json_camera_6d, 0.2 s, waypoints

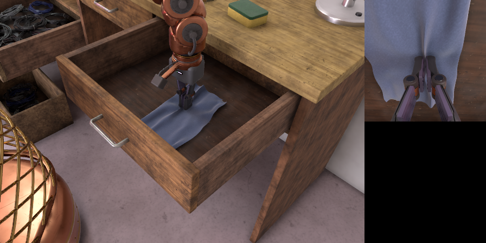R 9 -50 835, -2 71 71, -77 -46 44, 2. Camera 1188, 2 -71 -71
{"arm": {"position": [0.009, -0.050, 0.835], "rotation": [-0.633, 0.540, -0.555, -0.774, -0.456, 0.439], "gripper": 0.002}}

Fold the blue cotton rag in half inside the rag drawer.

{"arm": {"position": [0.007, -0.053, 0.835], "rotation": [-0.639, 0.536, -0.552, -0.769, -0.459, 0.444], "gripper": 0.000}}
